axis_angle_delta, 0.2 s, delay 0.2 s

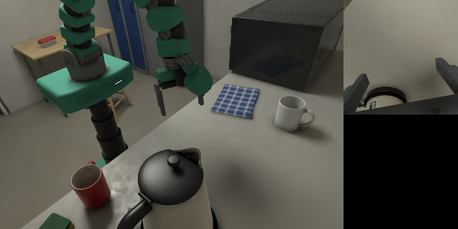R 605 0 1057, 16 -9 -98, 48 88 0, 110. Camera 974 -391 1438, -58 54 -61, 73 68 -10

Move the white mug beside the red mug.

position: 6.1 8.5 -0.6; rotation: -0.07 -0.42 0.91 11.2
